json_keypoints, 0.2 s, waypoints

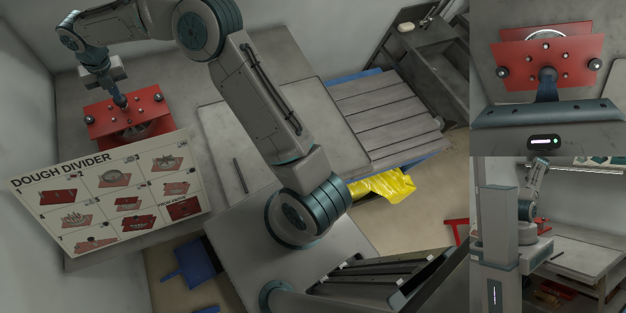R 636 264 171, 0 0 -100, -11 -99 0, 0. Base. Camera 18 224 809, 36 -24 -90, -51 -86 2
{"arm": {"points": [635.9, 263.7, 291.0, 637.4, 273.5, 171.0, 635.1, 253.6, 171.0]}, "base": [0.0, 0.0, 0.000]}

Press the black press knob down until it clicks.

{"arm": {"points": [636.4, 264.1, 273.0, 637.4, 273.7, 152.9, 635.1, 253.6, 153.0]}}
